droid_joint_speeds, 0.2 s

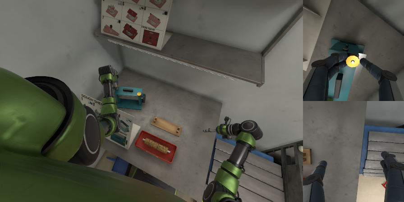R joints 12 6 97 41 -106 74, 518 -239 1003, 17 0 -98, 17 -98 3, 126, tips 0 -75 146, 12 74 147, -12 74 147. L joints 37 22 79 9 -61 167, 558 566 1023, 0 0 -100, 90 44 0, 30, tips 0 24 145, 12 -23 147, -12 -23 147. Torso joints 816. Base. Head 26 57. Camera 97 32 1808, 49 24 -84, 44 -90 0

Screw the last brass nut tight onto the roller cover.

[0.00, 0.00, 0.00, 0.00, 0.00, 0.00, 0.00, 0.000, 0.000, 0.000, 0.000, 0.000, 0.000, 0.000, 0.000, 0.000, 0.00, 0.00, 0.00, 0.00, 0.00, 0.00, 0.84, 0.000, -0.014, 0.000, 0.000, 0.017, 0.000, 0.000, 0.022, 0.000, 0.000, 0.000, 0.000, 0.00, 0.00, 0.00]
